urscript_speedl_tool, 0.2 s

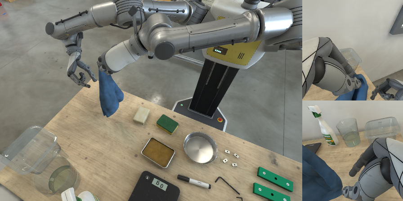R -273 571 527, 68 64 -35, -53 9 -84, 12, tips 15 30 135, 16 70 135, 7 47 81, -11 43 72. L -165 392 449, -56 70 44, 62 0 79, 0, tips 17 -43 135, 18 -57 136, 7 -48 67, -11 -47 60. Camera 759, 1 80 60, 100 -1 0

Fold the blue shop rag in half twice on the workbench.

speedl(in_tool([0.028, -0.014, 0.093, -0.11, 0.34, 0.27]), a=5) # right
rq_move(224) # right
set_thumb([0.000, 0.000, 0.000]) # right
set_index([0.000, 0.000, 0.000]) # right
set_middle([0.000, 0.000, 0.000]) # right
set_ring([0.000, 0.000, 0.000]) # right
speedl(in_tool([0.000, 0.000, 0.000, 0.00, 0.00, 0.00]), a=5) # left
rq_move(255) # left
set_thumb([0.000, 0.000, 0.000]) # left
set_index([0.000, 0.000, 0.000]) # left
set_middle([0.000, 0.000, 0.000]) # left
set_ring([0.000, 0.000, 0.000]) # left
